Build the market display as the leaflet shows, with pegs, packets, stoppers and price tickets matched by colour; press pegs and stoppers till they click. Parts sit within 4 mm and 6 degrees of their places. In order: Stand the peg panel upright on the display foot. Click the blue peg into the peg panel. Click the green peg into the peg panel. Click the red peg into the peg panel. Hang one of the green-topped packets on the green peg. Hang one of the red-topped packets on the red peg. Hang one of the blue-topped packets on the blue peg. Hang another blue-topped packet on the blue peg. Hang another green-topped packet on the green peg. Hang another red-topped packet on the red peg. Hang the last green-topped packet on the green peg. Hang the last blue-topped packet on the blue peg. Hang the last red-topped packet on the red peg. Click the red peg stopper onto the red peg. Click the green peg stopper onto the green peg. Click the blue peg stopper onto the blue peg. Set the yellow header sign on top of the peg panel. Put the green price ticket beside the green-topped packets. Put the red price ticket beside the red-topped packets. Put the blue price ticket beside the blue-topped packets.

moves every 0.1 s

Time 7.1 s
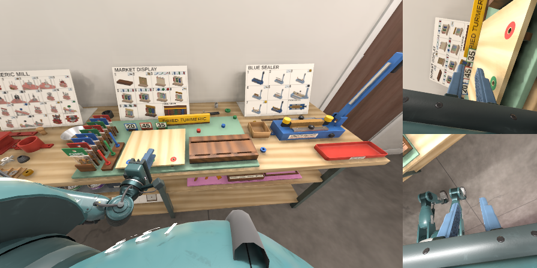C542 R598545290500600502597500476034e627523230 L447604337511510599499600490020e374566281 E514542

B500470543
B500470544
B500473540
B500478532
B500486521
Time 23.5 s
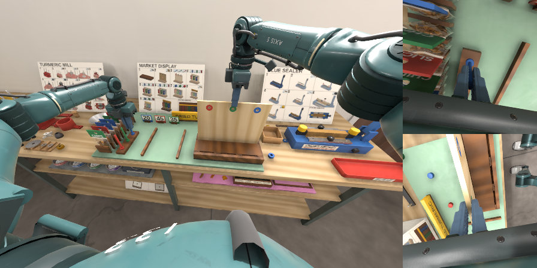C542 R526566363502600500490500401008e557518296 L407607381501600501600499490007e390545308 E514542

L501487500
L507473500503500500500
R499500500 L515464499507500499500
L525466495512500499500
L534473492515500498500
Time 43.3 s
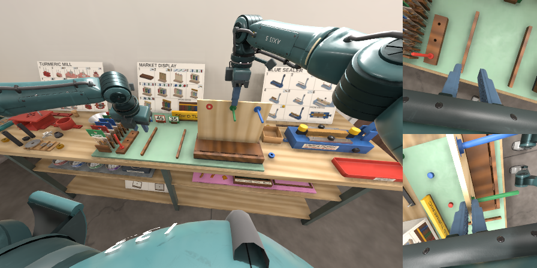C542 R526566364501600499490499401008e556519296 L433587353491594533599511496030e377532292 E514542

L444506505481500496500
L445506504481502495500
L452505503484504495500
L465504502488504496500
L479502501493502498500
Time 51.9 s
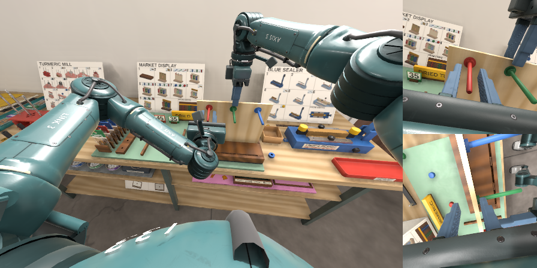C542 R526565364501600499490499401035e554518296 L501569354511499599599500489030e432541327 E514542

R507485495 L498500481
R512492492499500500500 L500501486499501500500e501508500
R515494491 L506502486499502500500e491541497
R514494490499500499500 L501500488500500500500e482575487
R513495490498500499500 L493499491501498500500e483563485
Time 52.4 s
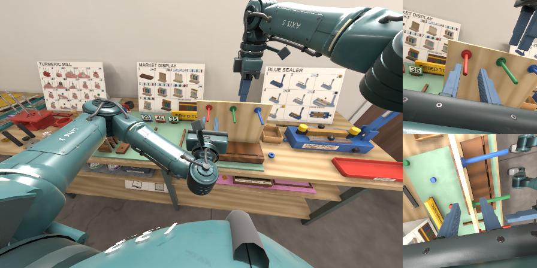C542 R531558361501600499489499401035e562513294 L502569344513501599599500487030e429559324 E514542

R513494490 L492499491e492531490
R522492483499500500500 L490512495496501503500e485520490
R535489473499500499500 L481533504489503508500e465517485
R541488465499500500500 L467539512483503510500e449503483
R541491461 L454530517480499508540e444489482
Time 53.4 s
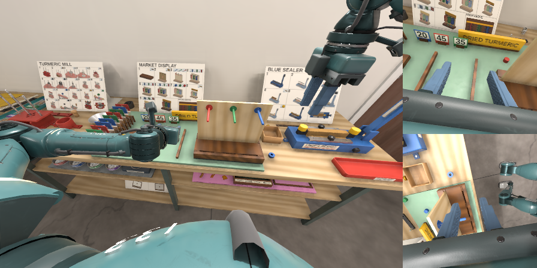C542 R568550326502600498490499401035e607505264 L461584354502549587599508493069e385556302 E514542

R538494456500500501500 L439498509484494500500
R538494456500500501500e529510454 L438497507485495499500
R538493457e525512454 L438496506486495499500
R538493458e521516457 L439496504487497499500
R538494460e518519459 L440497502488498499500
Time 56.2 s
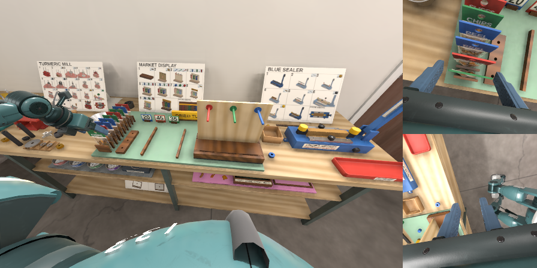C542 R599544291501600499490499401035e626518229 L385594357506586550599499489088e364537258 E514542

L500504500
L500502501
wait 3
L500501500500500500492
hold
hold
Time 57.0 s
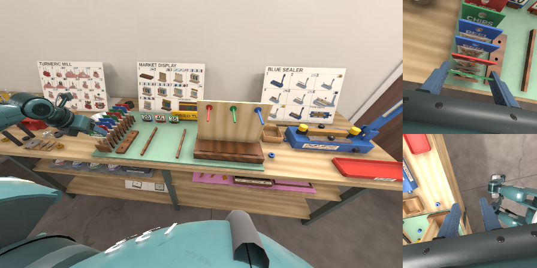C542 R599544291501600499490499401035e626518229 L385595357506587549599499489069e364537259 E514542

L513490498
L528481497
L540478497
L546480496
L549482493
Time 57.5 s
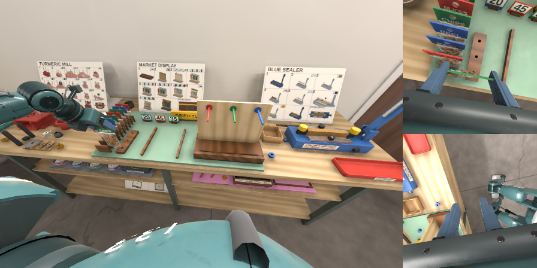C542 R599544291501600499490499401035e626518229 L400587356506587549599499489069e365538262 E514542

L552484491
L554486490
L555487489
L557488487
L558489486e517507544
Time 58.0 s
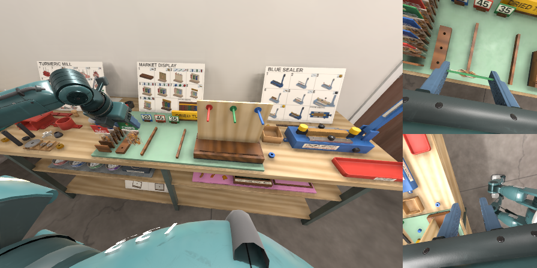C542 R599544291501600499490499401035e626518229 L427580351506587549599499489069e369543277 E514542

L558490486500500500500e523504548
L557490487e529502550
L557490486
L557489485
L557490486
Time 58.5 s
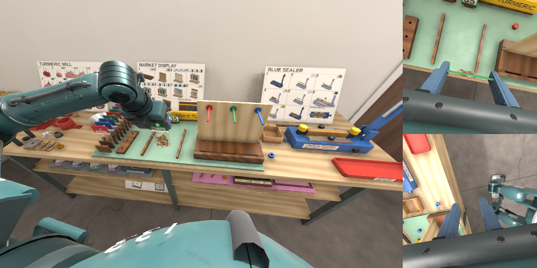C542 R599544291501600499490499401035e626518229 L461574342506587550599499489069e387544305 E514542

L557491487
Re500500499 L556492489e555487536
L555494490e552472527
L553495491e551471520
L553497493e551476515
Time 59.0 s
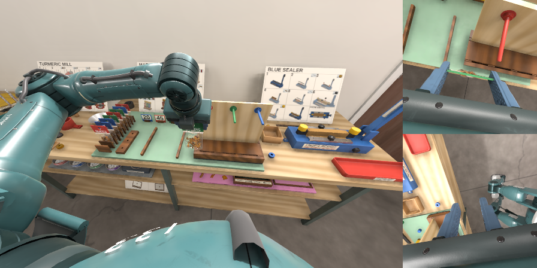C542 R599544291501600499490499401035e626518229 L491569336505587550599500490069e416535323 E514542

L552499495e552479510
L551500498e550487507
L548500502e546495504
L542500505
L531500506
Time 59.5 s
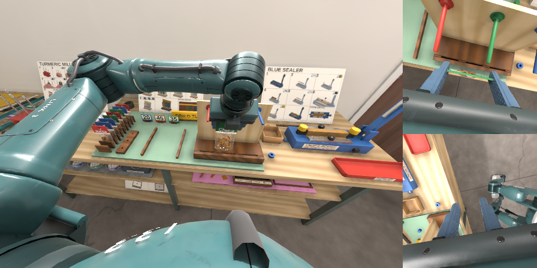C542 R599544291501600499490499401035e626518228 L517569336505587549599500490069e442529326 E514542

L519500505
L509500504
hold
hold
hold
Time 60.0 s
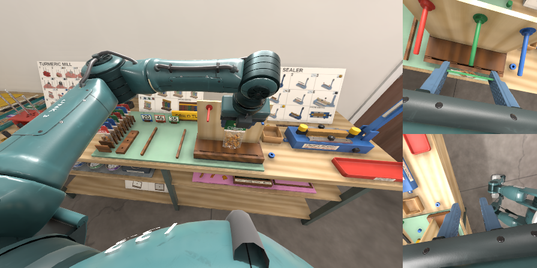C542 R599544291501600499490499401035e626518228 L523569338506587549599499489069e447529326 E514542

L500503507501500500500
L501505515501501500500
R500500500 L501504521
L502501524
L502500525
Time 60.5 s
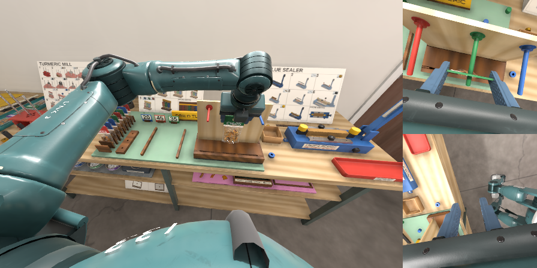C542 R599544291501600499490499401035e626518228 L523571347506586550599499488069e446531326 E514542

L502500525
L502500523
L503499520e503496499
L502499514e502496499
L501500508
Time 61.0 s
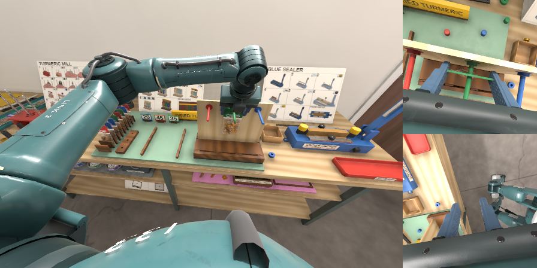C542 R599544291501600499490499401035e626517228 L524570358506586550599499488069e447530326 E514542

L501500503
hold
hold
hold
L499500500500500500514
L500500500500500500510
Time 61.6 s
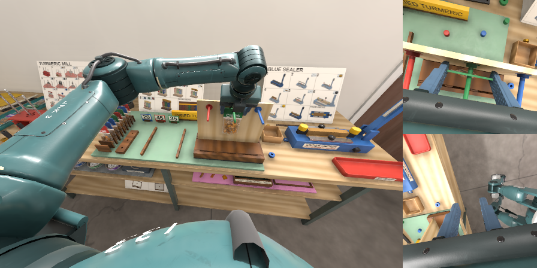C542 R599544291501600499490499401035e626517229 L524570358507586550599499488076e447530326 E514542

L500500500
hold
hold
hold
L498493494
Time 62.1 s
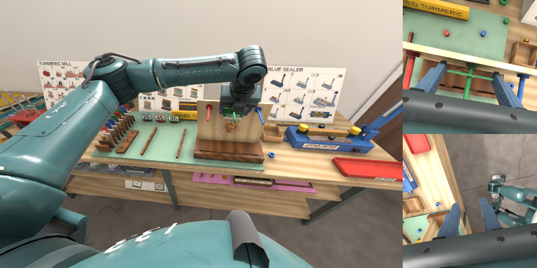C542 R599544291501600499490499401035e626517229 L525570358507586550599499488079e447530326 E514542

L496481482
L487475477
L474478481
L460484490
L449490499
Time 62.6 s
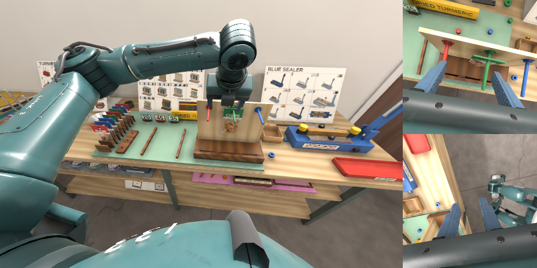C542 R599544291501600499490499401035e626517229 L511559349507586551599499488079e437526325 E514542

L442494505e444499492
L440496507
L440499506
L440502506
L440505506499500501509
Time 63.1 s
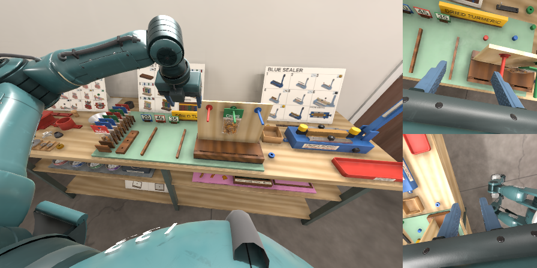C542 R599544291501600499490499401035e626518228 L479559352507586550599499488079e406529318 E514542

L441508506
L442511506
L443514506500499500500e456510462
L444516506
L444516505
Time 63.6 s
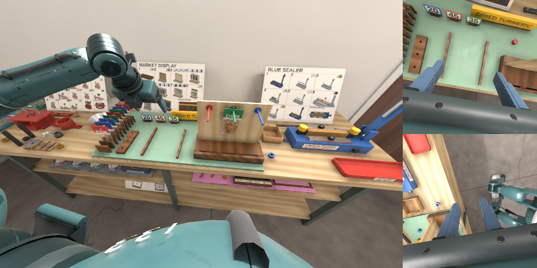C542 R599544291501600499490499401035e626518228 L451565355507586550599499489088e381536299 E514542

L443517505
L443518505
L443519505
L443518505
L443518505
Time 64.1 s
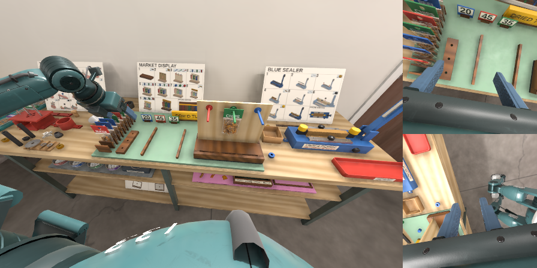C542 R599544291501600499490499401035e626518228 L417576358507586550599499489088e368541276 E514542

L443517506500499500500
L444517506
L445517505
L453514504
L466510503e497502492
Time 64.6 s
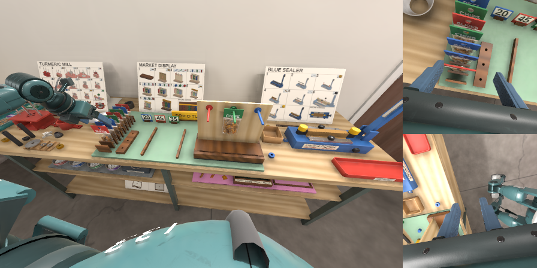C542 R599544291501600499490499401035e626518228 L389584361507586550599499489088e365541262 E514542

L481506502e498503496
L492502501e500501498
Le499500500
hold
hold
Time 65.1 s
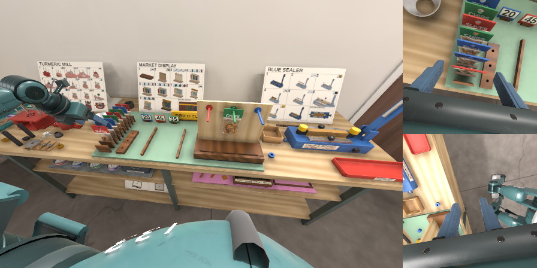C542 R599544291501600499490499401035e626518228 L385585361506586550599499489088e364541261 E514542

L501509502
L501518504
L501521505
L500517504
L500512503
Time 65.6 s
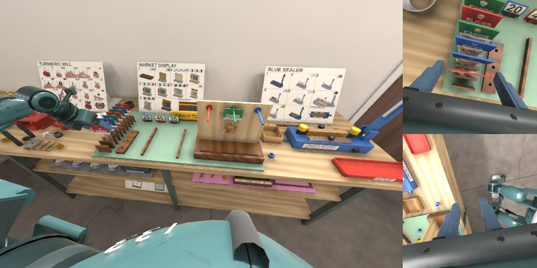C542 R599544291501600499490499401035e626518228 L386594363506586550599499489088e365542263 E514542

L501507502500500500474
L501504501
hold
hold
hold
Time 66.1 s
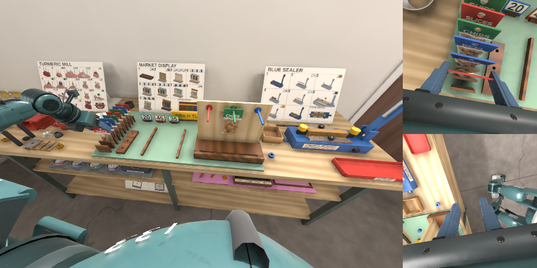C542 R599544291501600499490499401035e626518228 L386595364506587550599499489069e365542264 E514542

L513490498
L529480497500500500492
L541476496
L546479494
L550483492
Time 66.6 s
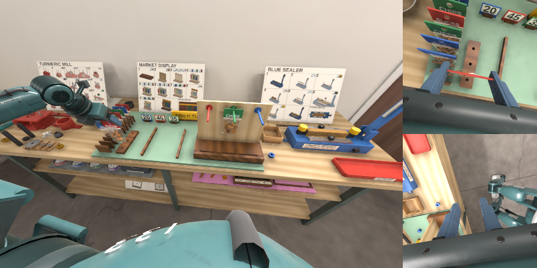C542 R599544291501600499490499401035e626518228 L404585361506586550599499490069e366541268 E514542

L552485489
L554486486
L555488484
L556490482
Re500500500 L556490482e516495535
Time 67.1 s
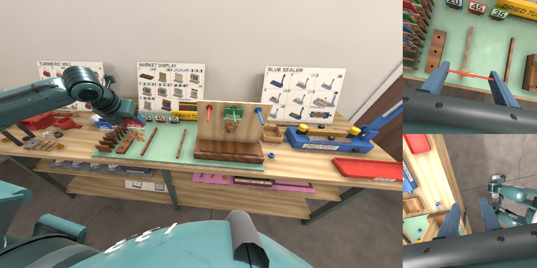C542 R599544291501600499490499401035e626518228 L431579354506586550599499490069e370542281 E514542

L556490481e521493539
L556490480e527492542
L556491480e532493544
L556491481e539492545
L556491482e545488543
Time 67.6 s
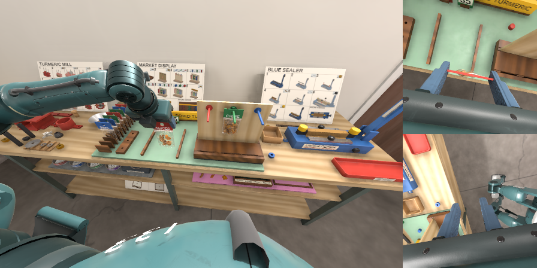C542 R599544291501600499490499401035e626518228 L465573342506586550599499490069e386538304 E514542

L556490483
L554492486
L553495490
L549497498
L543499504
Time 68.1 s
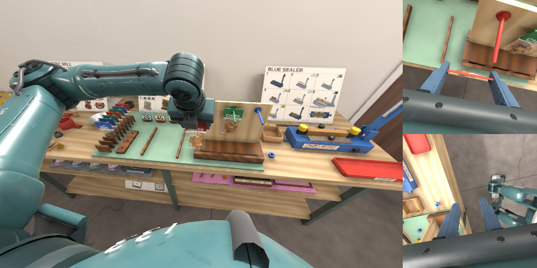C542 R599544291501600499490499401035e626518228 L490570337506587550599499490069e414532322 E514542

L531500506
L520500506
L509500504
hold
L500500500
L500500500
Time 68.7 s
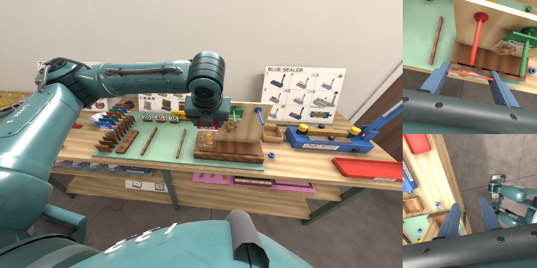C542 R599544291501600499490499401035e626518228 L500570340506587550599499489069e424532325 E514542

L500500501
L500501509
L501502517e498500500
L502502521e498499500
L502500522
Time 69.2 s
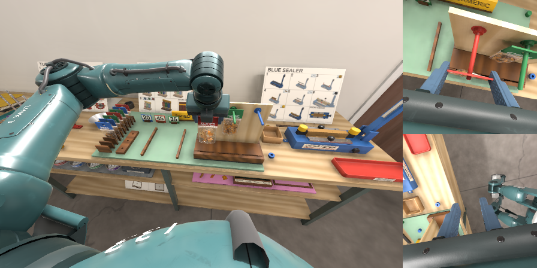C542 R599544291501600499490499401035e626518228 L501571346506587550599499489069e424533325 E514542

L502499523
L503499524
L503499523
L502500520
L501500514
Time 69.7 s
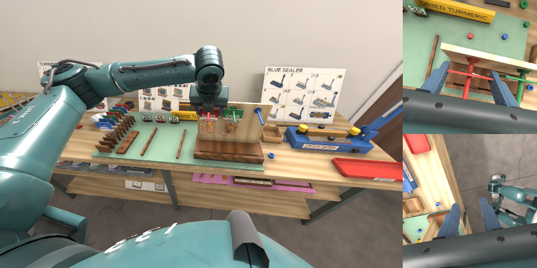C542 R599544291501600499490499401035e626518228 L502571359506587550599499490069e425533325 E514542

L501500508
hold
hold
hold
L500500500500500499514
L500500500500500499510
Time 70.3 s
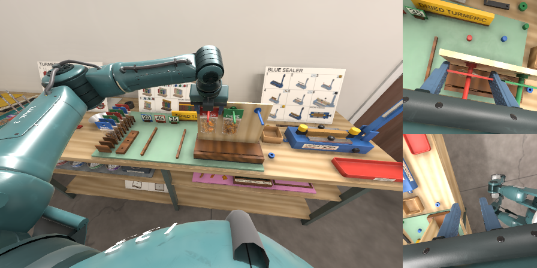C542 R599544291501600499490499401035e626518228 L502571360507586550599498489074e425534325 E514542

hold
hold
hold
L499499500
L498492493
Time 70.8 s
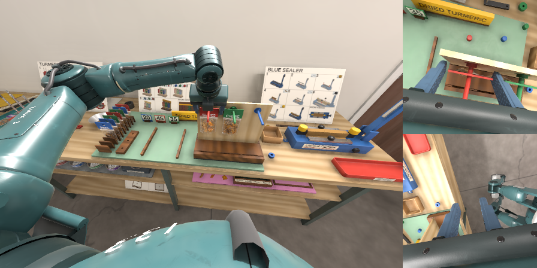C542 R599544291501600499490499401035e626518228 L502570360507587550599498489079e425534325 E514542

L495481482
L486474477
L473476481e476486491
L460483491
L447490500500500501500
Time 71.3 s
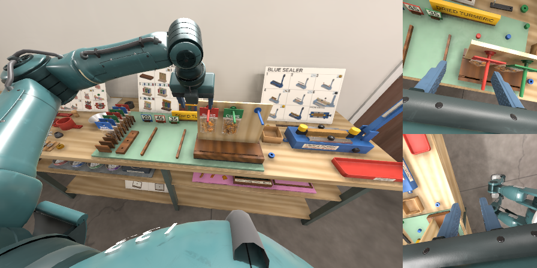C542 R599544291501600499490499401035e626518228 L488559352507586550599498489079e414528321 E514542

L441498505500500501509
L440504508
L441510509
L442514509
L442516509e459511461
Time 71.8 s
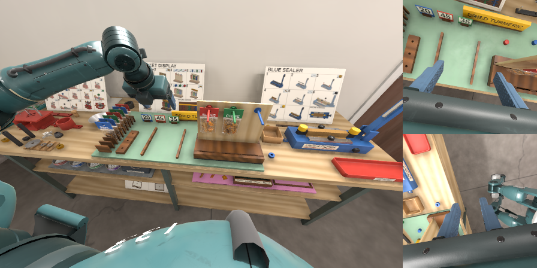C542 R599544291501600499490499401035e626518228 L456563356507586550599499489088e388535305 E514542

L441517509e463508458
L442518509
L443519509
L443518510
L442518510
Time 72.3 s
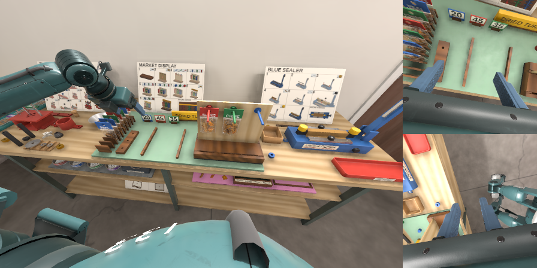C542 R599544291501600499490499401035e626518228 L425573361507586550599499489088e371540283 E514542

L442518510
L442518510
L443518510
L444518509
L452515507
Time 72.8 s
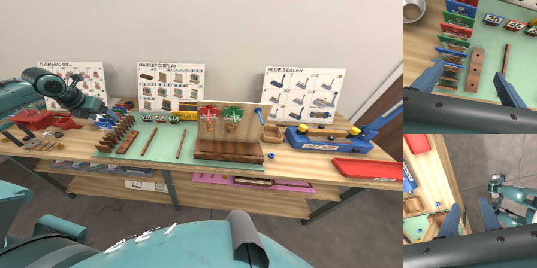C542 R599544291501600499490499401035e626518228 L394583366507586550599499489088e366541269 E514542

L465510505
L480506503
L492503501
hold
hold
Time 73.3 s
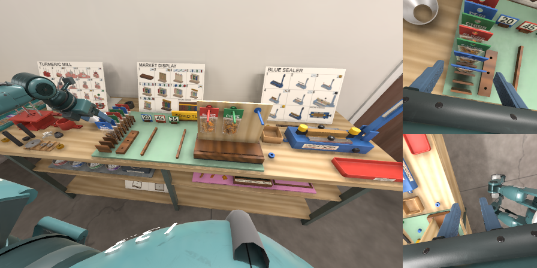C542 R599544291501600499490499401035e626518228 L386585367507586550599499489088e366541267 E514542

L500509503
L500518505
L501521506
L501517505
L500512503
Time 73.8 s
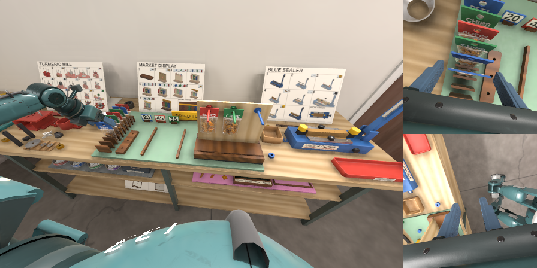C542 R599544291501600499490499401035e626518228 L387593369506586550599499489088e366542269 E514542

L500508502499500501474
L500504501
L501501501500500500500
L500500500
hold
